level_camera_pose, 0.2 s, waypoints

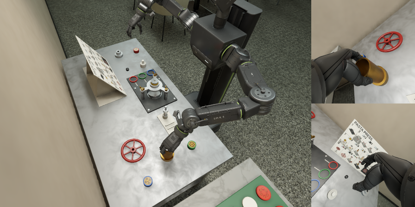R -127 624 1014, 0 100 0, -88 0 -47, 58, tips 12 4 105, 20 75 106, 5 75 106, -8 34 55, -18 33 50. L 59 791 334, 0 100 0, 78 0 62, 48, tips 12 -9 105, 20 -70 106, 5 -70 105, -8 -35 47, -18 -35 43. Base. Camera 916, 0 80 60, 100 0 0
R468656504500600500412500453058t500500500i500500500m500500500r500500500l500500500 L515698334500600500578500562048t500500500i500500500m500500500r500500500l500500500 B500500500

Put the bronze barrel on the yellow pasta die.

R468656504500600500412500453059 L515695333500600500579500561034t503464490i498519497m500519495
